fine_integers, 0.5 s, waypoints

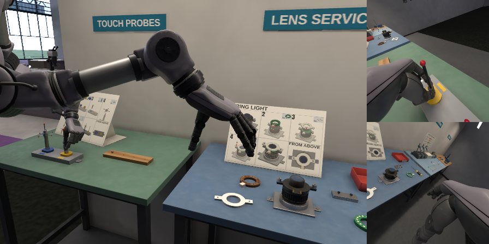R 585 -427 1204, 7 2 -100, 91 -41 5, 96, tips 15 -12 123, 26 105 124, 5 106 125, -16 106 122, -40 102 103. L 184 359 944, -35 -17 -92, -54 84 5, 2, tips 15 -35 124, 22 -59 125, 5 -45 62, -12 -43 55, -28 -41 50. Base. Camera 348 -873 1399, 31 91 -28, 95 -32 2
58485,-42664,120360,26250,16925,1109,9600,1504,-1205,12307,2592,10542,12444,500,10633,12532,-1610,10618,12174,-3972,10202,10319,18411,35928,94396,7850,-26312,936,229,1516,-3472,12440,2154,-5937,12511,500,-4464,6226,-1180,-4305,5527,-2783,-4053,5040,0,0,0

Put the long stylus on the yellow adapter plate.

58430,-42757,120308,26263,16937,1125,9600,1499,-1201,12307,2592,10539,12445,500,10631,12533,-1610,10615,12175,-3972,10200,10320,18524,35576,94376,-1619,-27325,-1100,0,1676,-4162,12246,2104,-5283,12261,500,-4473,6319,-1170,-4309,5520,-2762,-4060,5034,10,3,0
